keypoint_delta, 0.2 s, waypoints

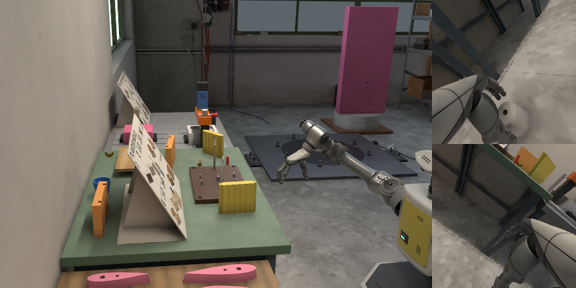R 368 791 1893, 0 100 0, -99 0 -13, 104, tips 9 -10 133, 25 112 135, 7 113 135, -11 113 131. L 379 1370 1015, 0 100 1, 88 0 -47, 83, tips 11 -2 134, 26 -100 135, 7 -101 135, -11 -43 72. Base. Camera 1448, 0 31 95, 100 -1 0

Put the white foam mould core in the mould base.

R500500500500500500500500500 L500520500495500502503501498t500500500r500500500 B500500500
